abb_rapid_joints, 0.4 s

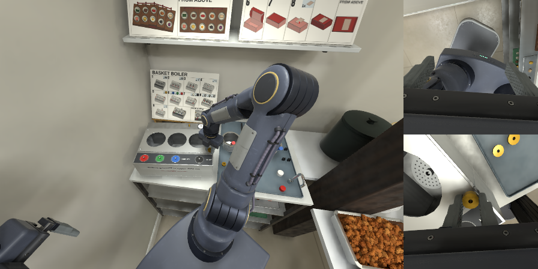R joints 62 7 29 121 -30 45 71, 292 -406 159, -1 0 -100, -99 -11 1, 23. L joints -42 -12 -4 113 -16 91 60, 250 156 381, 0 0 -100, 34 -94 0, 110. Torso joints 592. Base. Head -47 48. Camera 25 -59 764, 46 -49 -74, -73 -68 0
T_ROB_R: MoveAbsJ [62.5,7.3,29.4,121.5,-30.0,44.7,70.5], vmax, fine, tool0;
T_ROB_R: g_MoveTo 23.3;
T_ROB_L: MoveAbsJ [-41.9,-11.5,-3.7,113.2,-16.4,90.8,59.6], vmax, fine, tool0;
T_ROB_L: g_MoveTo 110.0;
Set_torso [592.4];
Set_base [0.0,0.0,0.0];
Set_head [-47.0,48.1];

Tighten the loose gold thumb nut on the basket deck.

T_ROB_R: MoveAbsJ [55.7,7.2,22.3,121.3,-29.1,44.0,122.6], vmax, fine, tool0;
T_ROB_R: g_MoveTo 38.3;
Set_base [0.1,0.0,0.0];
